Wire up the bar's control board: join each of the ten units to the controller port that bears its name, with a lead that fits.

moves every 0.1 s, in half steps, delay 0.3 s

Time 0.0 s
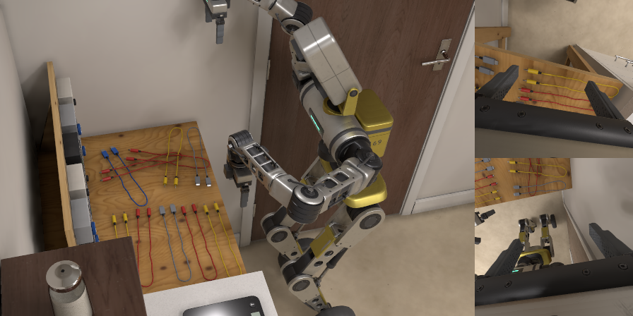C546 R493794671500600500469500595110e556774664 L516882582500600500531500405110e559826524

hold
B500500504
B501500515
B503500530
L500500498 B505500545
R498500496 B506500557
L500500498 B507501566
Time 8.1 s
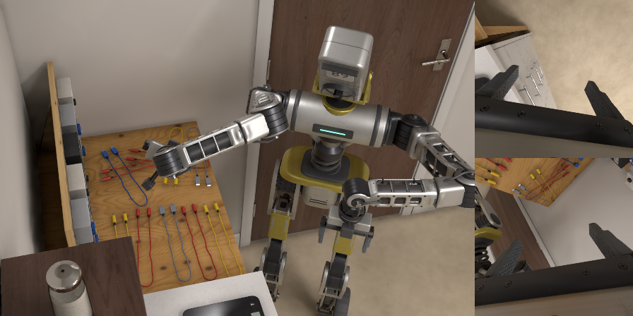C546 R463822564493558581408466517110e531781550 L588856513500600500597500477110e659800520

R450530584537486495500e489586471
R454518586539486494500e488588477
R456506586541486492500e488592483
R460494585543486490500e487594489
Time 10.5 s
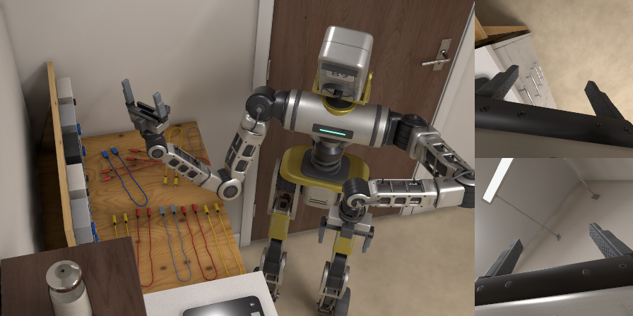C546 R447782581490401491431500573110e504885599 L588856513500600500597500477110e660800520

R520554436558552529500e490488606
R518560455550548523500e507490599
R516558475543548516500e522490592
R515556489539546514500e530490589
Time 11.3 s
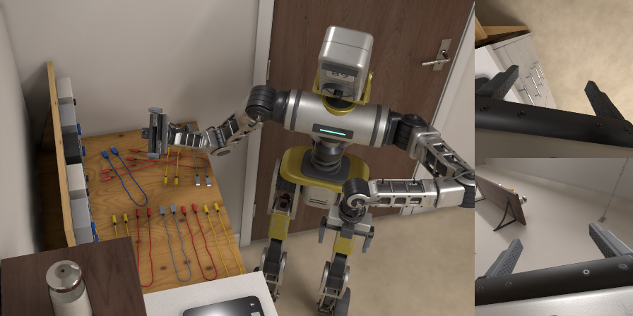C546 R455801560489432428505427568110e501882638 L588857513500600500597500477110e659800520

R471534554508538477500e552472567
R445542569496534455500
R431554574485528440500
R431564570478522436500e547496518
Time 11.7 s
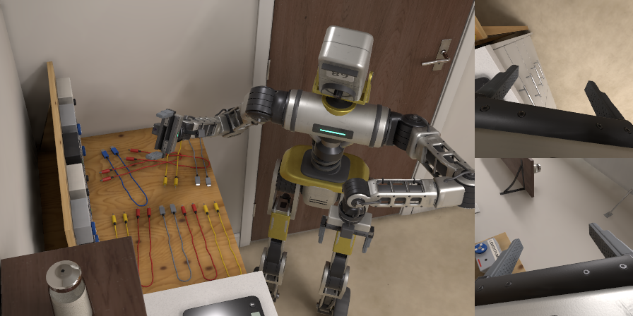C546 R455809566466445424523417550110e510877655 L588857513500600500597500477110e659800520

R438572563476518436500e542502506
R449578556478514438500e536502503
R459582548479512442500e532500505
R468584543481512444500e530502503
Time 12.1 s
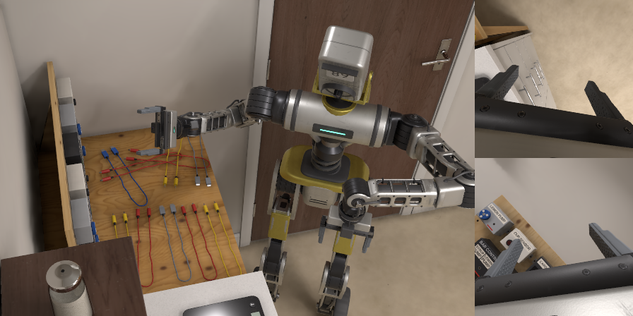C546 R440823583429462441493420559110e523874664 L588856513500600500597500477110e659800520

R476584538481510446500e528502501
R487582533482508450500e526500500
R495580528484506452500e524500500
R502576522486506455500e522500500
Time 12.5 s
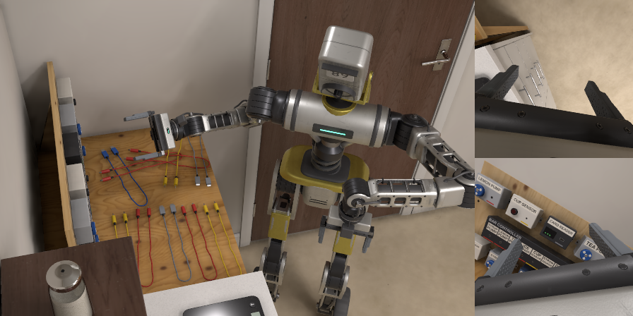C546 R433839591415485450470435570110e528874665 L588856513500600500597500477110e659800520

R506570519488506459500e520500500
R511566515487504463500e518498500
R513560511489504465500e518498500
R515554509491502467500e514498499
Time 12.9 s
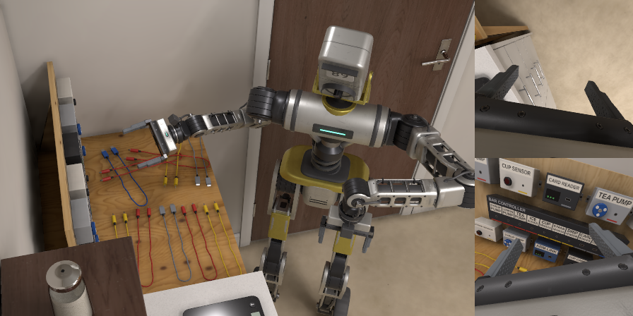C546 R433857597412512455454459579110e535874665 L588856513500600500597500477110e659800520

R517548508491502471500e514500499
R518542506492502475500e512500501
R516534503494500477500e510498501
R514530503494500481500
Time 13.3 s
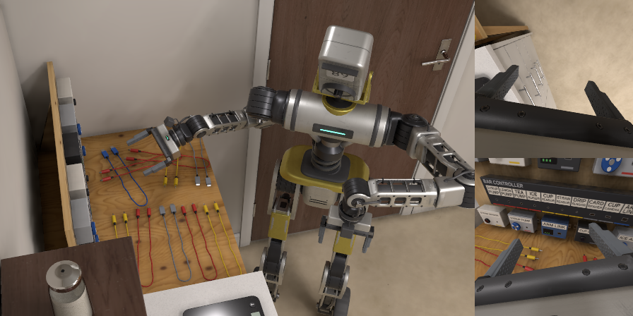C546 R435868599415528455449476582110e537874664 L588857513500600500597500477110e659800520

R512524503495500486500
R510518501497500488500
R508512499497500492500
R504508500499500494500
